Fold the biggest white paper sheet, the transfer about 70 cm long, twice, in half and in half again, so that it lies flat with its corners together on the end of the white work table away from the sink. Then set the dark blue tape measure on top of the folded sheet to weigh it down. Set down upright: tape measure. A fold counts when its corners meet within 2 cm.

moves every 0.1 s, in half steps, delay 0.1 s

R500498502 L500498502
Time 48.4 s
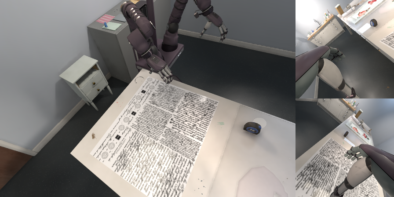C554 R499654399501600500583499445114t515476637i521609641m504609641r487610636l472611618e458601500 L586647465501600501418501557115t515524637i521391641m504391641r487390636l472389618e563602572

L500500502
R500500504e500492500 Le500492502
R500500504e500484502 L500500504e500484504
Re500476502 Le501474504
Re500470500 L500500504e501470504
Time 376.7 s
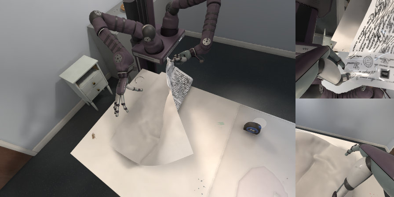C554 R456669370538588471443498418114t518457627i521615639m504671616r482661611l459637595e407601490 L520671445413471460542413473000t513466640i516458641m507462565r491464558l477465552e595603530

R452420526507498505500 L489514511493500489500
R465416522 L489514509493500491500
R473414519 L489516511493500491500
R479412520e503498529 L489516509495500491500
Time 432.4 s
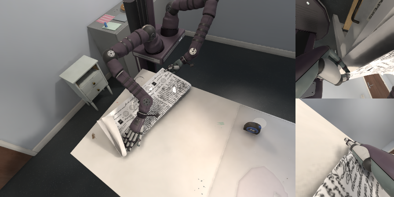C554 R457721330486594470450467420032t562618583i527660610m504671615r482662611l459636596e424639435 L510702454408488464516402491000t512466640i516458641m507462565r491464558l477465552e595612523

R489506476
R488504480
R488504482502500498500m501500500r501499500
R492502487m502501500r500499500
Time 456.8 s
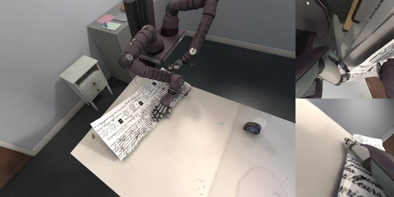C554 R503727375477592469443461427032t562618582i527659610m504672615r482661611l459636596e451636419 L510703454408488464516402491000t512466640i516458641m507462565r491464558l477465552e595612524

Rm500495506
hold
Rm500494506
hold
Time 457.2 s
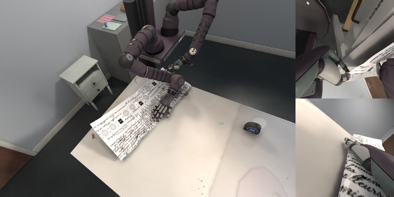C554 R503727375477592469443461427032t562618582i527659610m504672615r482661611l459636596e451636419 L510703454408488464516402491000t512466640i516458641m507462565r491464558l477465552e595612524

hold
Rm500494507r500498502
hold
hold
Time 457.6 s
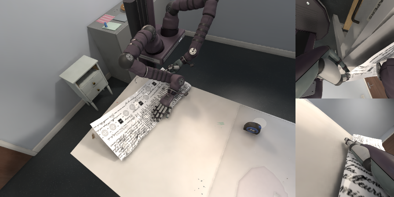C554 R503727375477592469443461427032t562618582i527659610m504672615r482661611l459636596e451636419 L510703454408488464516402491000t512466640i516458641m507462565r491464558l477465552e595612524

Rm500493507
hold
Rr500499501
hold
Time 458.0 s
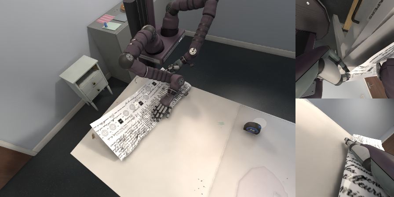C554 R503727375477592469443461427032t562618582i527659610m504671615r482661611l459636596e451636419 L510703454408488464516402491000t512466640i516458641m507462565r491464558l477465552e595612524

Rm500493508
hold
hold
hold
Rr500500501
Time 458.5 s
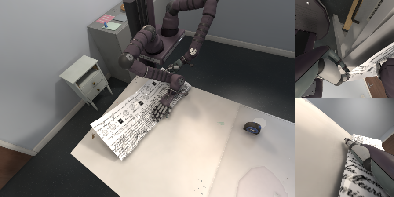C554 R503727375477592469444461427032t562618582i527659610m504671616r482661611l459636596e451636419 L510703454408488464516402491000t512466640i516458641m507462565r491464558l477465552e595612524

hold
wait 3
Rm500492508
Rr500499500
R498492504
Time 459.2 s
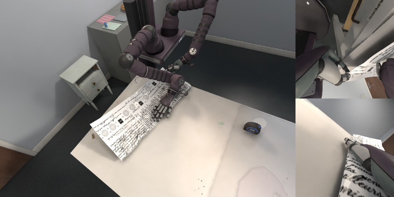C554 R503727375477592469444461427032t562618582i527659610m504671616r482661611l459636596e452636419 L510703454408488464516402491000t512466640i516458641m507462565r491464558l477465552e595612524

R496470501
R492444497504498499500m500493508
R491420493502496498500r500501499
R485406490502496498500m500502498
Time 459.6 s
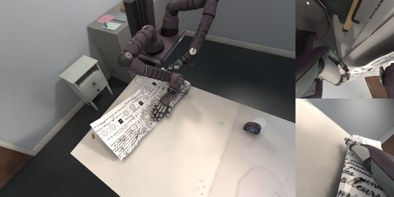C554 R502721375478593470444462426028t562618582i527659610m504664623r482660611l459636596e449628421 L510703454408488464516402491000t512466640i516458641m507462565r491464558l477465552e595612524

R479398487504494497500m500506494e463412542
R473394487507490495500m500506493
R465392486509488493500
R459394487509488493500e454400577
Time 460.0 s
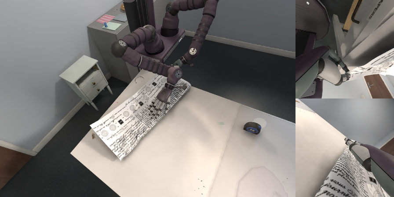C554 R500706373481594471446465424031t562618582i527659610m504669618r482661611l459636596e444616427 L510702454408488464516402491000t512466640i516458641m507462565r491464558l477465552e595612524

R455400486509490495500m500501499
R455410486509490495500
R457422487506492497500
R467440492504494497500
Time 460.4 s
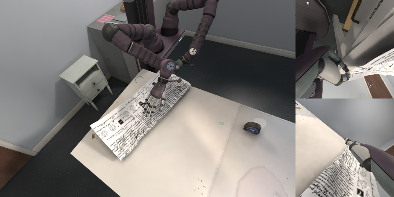C554 R491687370486596476451473417032t562618582i527659610m504671616r482661611l459636596e436596444 L510703454408488464516402491000t512466640i516458641m507462565r491464558l477465552e595612523

R480464496502496498500
hold
hold
hold
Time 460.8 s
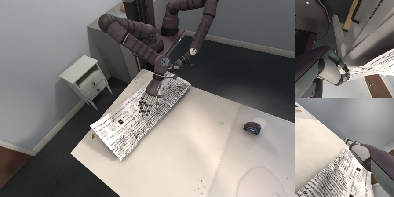C554 R488681368488597478452475416032t562618582i527659610m504671616r482661611l459636596e434592448 L510703454408488464516402491000t512466640i516458641m507462565r491464558l477465552e595612523

R500498504
hold
R501500504
R506502503502496498500
R514508500504492499500
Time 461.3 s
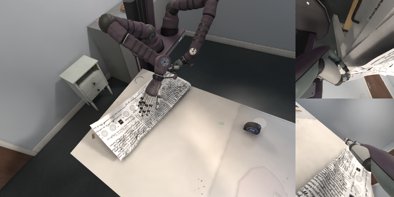C554 R488682368488597477452474416032t562618582i527659610m504671616r482661611l459636596e434593448 L510703454408488464516402491000t512466640i516458641m507462565r491464558l477465552e595612523

R522512499506488497500e511500493
R532518498508482497500e519494492
R540522499511478495500e523488493
R549524498511472493500e526488489
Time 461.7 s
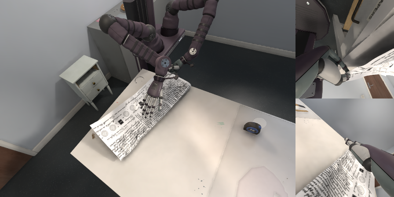C554 R493685368491598481459479411032t562618582i527659610m504671616r482661611l459636596e437592447 L510703454408488464516402491000t512466640i516458641m507462565r491464558l477465552e595612524

R555526499513468494500e530486490
R561526499513464492500e533486490
R566526502515462492500e535484490
R568522502515458490500e537482491
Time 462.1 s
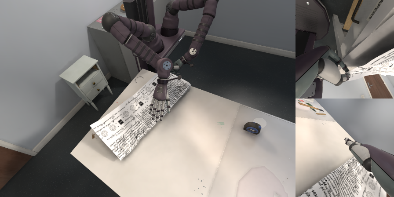C554 R502689368497599487475487404032t562618582i527659610m504671616r482661611l459636596e441590445 L510703454408488464516402491000t512466640i516458641m507462565r491464558l477465552e595612524

R570518505514454488500e539478493
R568512506512452487500e541478497
R564506508512452485500e540476499
R553500509510454483500e538478503
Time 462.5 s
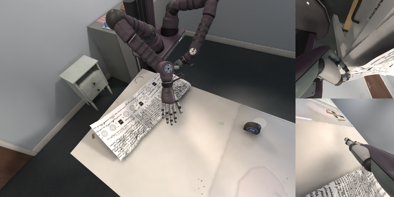C554 R515693368505600497501497400032t562618582i527659610m504671616r482661611l459636596e448586444 L510703454408488464516402491000t512466640i516458641m507462565r491464558l477465552e595612524

R537498507510458481500e534478504
R518498504510460481500
R496498503510464481500
R474494501510468481500e521484507
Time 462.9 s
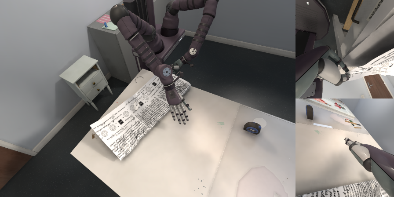C554 R523694370516598508531503405032t562618582i527659610m504671616r482661611l459636596e455582445 L510703454408488464516402491000t512466640i516458641m507462565r491464558l477465552e595612524

R454490498510470483500
R440484499508472485500
R424482499505476489500e513488508
R412482497501480492500e505492509
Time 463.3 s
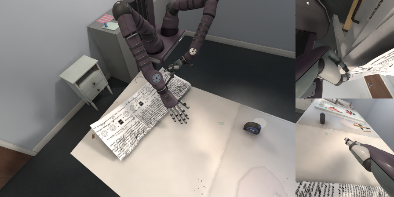C554 R516693369523596517549504413032t562618582i527659610m504671616r482661611l459636596e459579447 L510703454408488464516402491000t512466640i516458641m507462565r491464558l477465552e595612524

R407480499501480494500e507492507
R407474501499482496500e509492507
R409470503499484496500
R413466505497486496500e507492507
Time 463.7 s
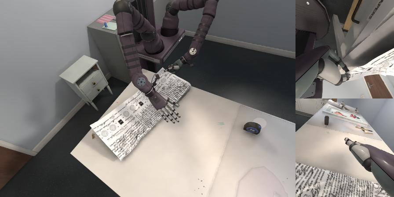C554 R502690369524595520558502419032t562618582i527659610m504671616r482661611l459636596e460577448 L510703454408488464516402491000t512466640i516458641m507462565r491464558l477465552e595612524

R418462508497486496500
R424460509497486496500e509492507
R432462512497488496500
R438462513496490498500e505494505
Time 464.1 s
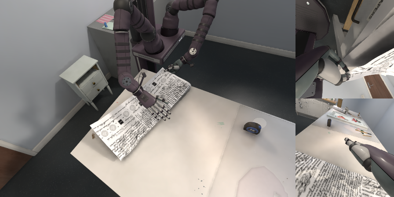C554 R487683370525595519565498424032t562618582i527659610m504671616r482661611l459636596e461575450 L510702454408488464516402491000t512466640i516458641m507462565r491464558l477465552e595612524

R446464513496492498500
R456468513498492498500
R464474512498494498500e502500502
R472480511498496498500
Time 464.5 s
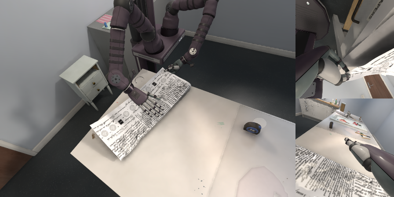C554 R477677372526595519570495429032t562618582i527659610m504671616r482661611l459636596e461574452 L510703454408488464516402491000t512466640i516458641m507462565r491464558l477465552e595612524

R481484508
R489490507500498500500
hold
hold
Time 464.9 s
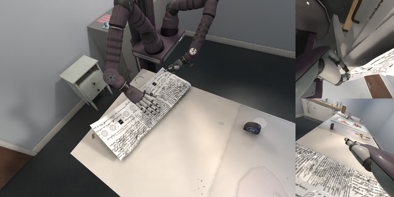C554 R473675372526595518571494430032t562618582i527659610m504671616r482661611l459636596e462574452 L510703454408488464516402491000t512466640i516458641m507462565r491464558l477465552e595612524

hold
hold
Rt534474505i497485514
Rt535473505
Rt534471503i497485513
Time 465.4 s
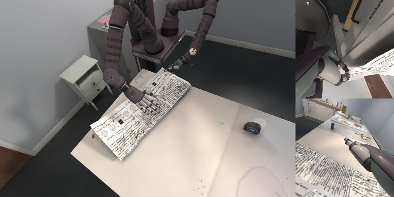C554 R473675372526595519571495430034t569614584i526656614m504671616r482661611l459636596e462574452 L510703454408488464516402491000t512466640i516458641m507462565r491464558l477465552e595612524

Rt528467496i498483511
Rt524464497i498483510
Rt518462500i498482509
Rt511468498i499483507
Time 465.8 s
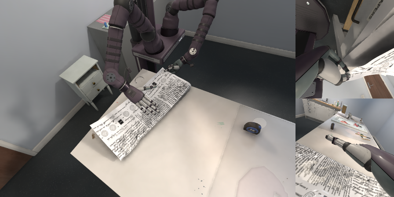C554 R473675372526595519571495430071t617564585i523629633m504671616r482661611l459636596e462574452 L510703454408488464516402491000t512466640i516458641m507462565r491464558l477465552e595612524

Rt505468503
Rt497465509
Rt490464515
Rt489466510
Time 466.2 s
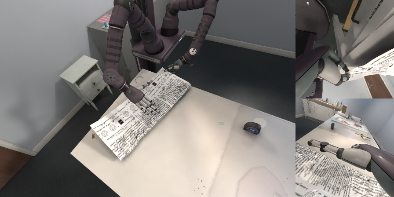C554 R473675372526595519571495430101t623527589i522615639m504671616r482661611l459636596e462574452 L510703454408488464516402491000t512466640i516458641m507462565r491464558l477465552e595612524

Rt489469505
Rt490471500
Rt501476486
Rt491478496
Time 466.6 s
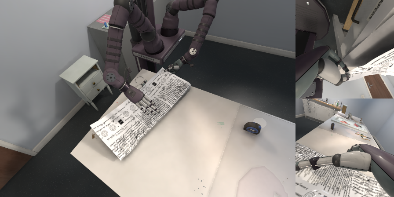C554 R473675372526595519571495430114t609486600i522615639m504671616r482661611l459636596e462574452 L510703454408488464516402491000t512466640i516458641m507462565r491464558l477465552e595612524

Rt490486501
Rt485491509
Rt482494513
Rt480495513
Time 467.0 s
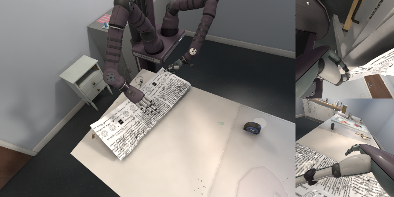C554 R473675372526595519571495430114t598464598i522615639m504671616r482661611l459636596e462574452 L510703454408488464516402491000t512466640i516458641m507462565r491464558l477465552e595612524

Rt480495512
Rt480496509
Rt478496509
Rt479496506
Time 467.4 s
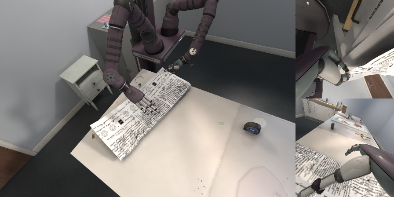C554 R473675372526595519571495430114t569459617i522615639m504671616r482661611l459636596e462574452 L510703454408488464516402491000t512466640i516458641m507462565r491464558l477465552e595612524

Rt477497505
Rt476497504
Rt476500504
Rt476501503
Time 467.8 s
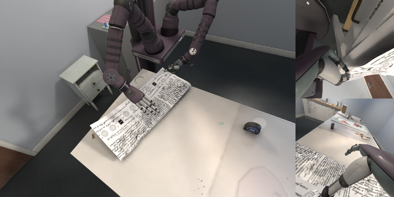C554 R473675372526595519571495430114t543456624i522615639m504671616r482661611l459636596e462574452 L510703454408488464516402491000t512466640i516458641m507462565r491464558l477465552e595612524

Rt498499499
Rt490500500
hold
hold
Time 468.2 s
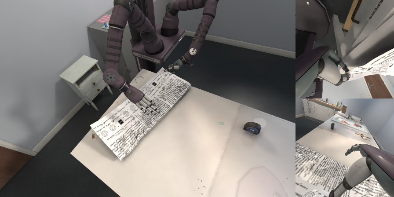C554 R473675372526595519571495430114t523456627i522615639m504671616r482661611l459636596e462574452 L510703454408488464516402491000t512466640i516458641m507462565r491464558l477465552e595612524

hold
hold
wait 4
R514500516
R531502528
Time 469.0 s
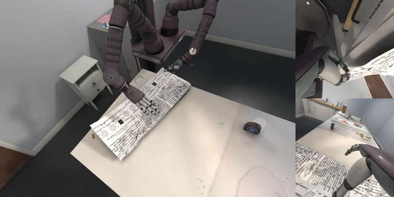C554 R474675373526595519571495430114t518457627i522615639m504671616r482661611l459636596e462574453 L510703454408488464516402491000t512466640i516458641m507462565r491464558l477465552e595612524

R547506542
R553510547
R556516549
R558524551
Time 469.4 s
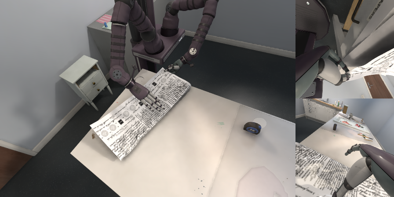C554 R483677380526595519571495430114t518457627i522615639m504671616r482661611l459636596e463570458 L510703454408488464516402491000t512466640i516458641m507462565r491464558l477465552e595612524

R558532551
R556538549
R551542545
R544546538
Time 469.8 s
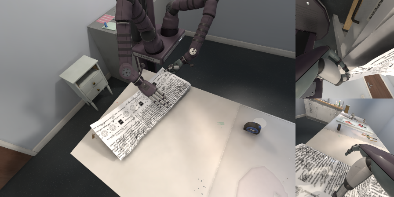C554 R492683387526595519571495430114t518457627i522615639m504671616r482661611l459636596e464568460 L510703454408488464516402491000t512466640i516458641m507462565r491464558l477465552e595612524

R537548531
R529550524
R518552516
R511556511
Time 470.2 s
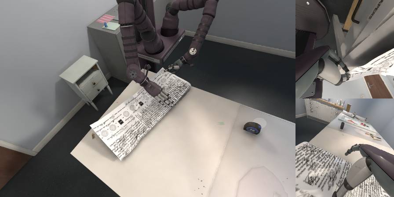C554 R498691392526595519571495430114t518457627i522615639m504671616r482661611l459636596e465569458 L510703454408488464516402491000t512466640i516458641m507462565r491464558l477465552e595612524

R505560507
R503562504
R502560502
R502556502
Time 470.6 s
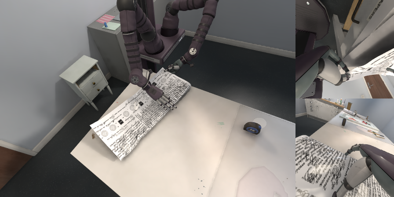C554 R500703393526595519571495430114t518457627i522615639m504671616r482661611l459636596e466574451 L510703454408488464516402491000t512466640i516458641m507462565r491464558l477465552e595612524

R502550502
R502542500
R502526500
hold
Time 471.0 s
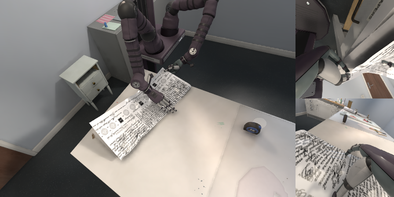C554 R500711393526595518571494430114t518457627i523615639m504671616r482661611l459636596e466580443 L510702454408488463516402491000t513466640i516458641m507462565r491464558l477465552e595612524

Ri497501501
Ri496501501
Ri494501501
Ri493501500
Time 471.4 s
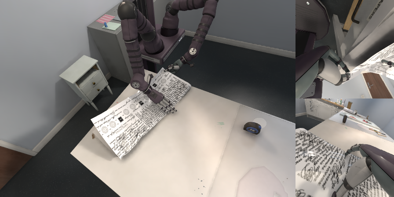C554 R500711393527595518571493430114t519456627i523615640m504671616r482661611l459636596e466580443 L510703454408488464516402491000t513466640i516458641m507462565r491464558l477465552e595612523

R500508502502500502500i492502499
Ri493502498
Ri494502497
R498508502i496503497
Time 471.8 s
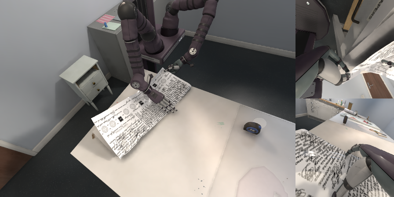C554 R500711393527595518572493431114t519456626i520615639m504671616r482661611l459636596e466580443 L510703454408488463516402491000t513466640i516458641m507462565r491464558l477465552e595612523

Ri498502498
Ri499501500
Ri501500502
Ri501496504
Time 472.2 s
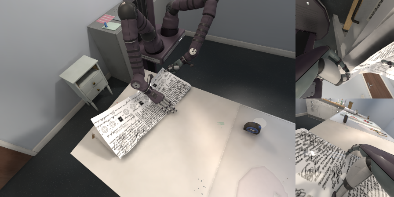C554 R500711393526595519572494431114t519456626i521616637m504671616r482661611l459636596e466580443 L510703454408488464516402491000t513466640i516458641m507462565r491464558l477465552e595612523

Ri501493504
Ri500494504
Ri499494503
Ri497495501
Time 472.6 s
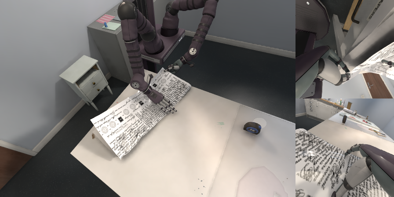C554 R500711392527595517571493430114t520456626i523615641m504671616r482661611l459636596e466580443 L510703454408488464516402491000t513466640i516458641m507462565r491464558l477465552e595612523

Ri496499499
Ri494504496
Ri494505496
Ri494503496
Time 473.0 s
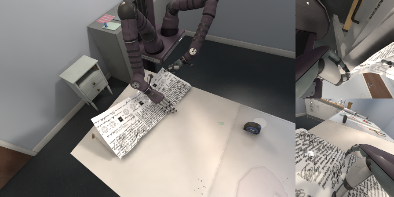C554 R500711393527595518571493430114t519456626i521616638m504671616r482661611l459636596e466580443 L510703454408488464516402491000t513466640i516458641m507462565r491464558l477465552e595612523

Ri496501499
Ri498498502
Ri501493505
Ri503493505
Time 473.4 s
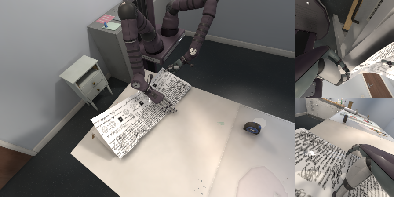C554 R500711393526595519572494431114t519456626i519618637m504671616r482661611l459636596e466580443 L510703454408488464516402491000t513466640i516458641m507462565r491464558l477465552e595612523

Ri505492505
Ri504490505
Ri502489504
Ri499492502
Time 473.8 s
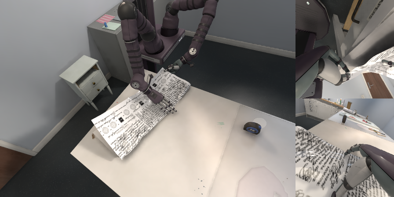C554 R500711392527595518571493430114t520456626i525616641m504671616r482661611l459636596e466580443 L510703454408488464516402491000t513466640i516458641m507462565r491464558l477465552e595612523

Ri496499499
Ri493504496
Ri491506495
Ri494500498
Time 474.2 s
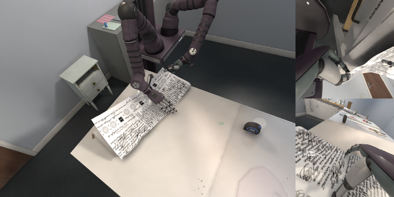C554 R500711392527595518571493430114t519456626i522617638m504671616r482661611l459636596e466580443 L510703454408488464516402491000t513466640i516458641m507462565r491464558l477465552e595612524

Ri499498501
Ri502497502
hold
hold
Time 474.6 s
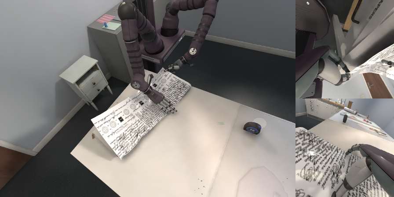C554 R500711392526595518571494430114t520456626i521618637m504671616r482661611l459636596e466580443 L510703454408488464516402491000t513466640i516458641m507462565r491464558l477465552e595612524

Ri500497502
hold
hold
hold
hold
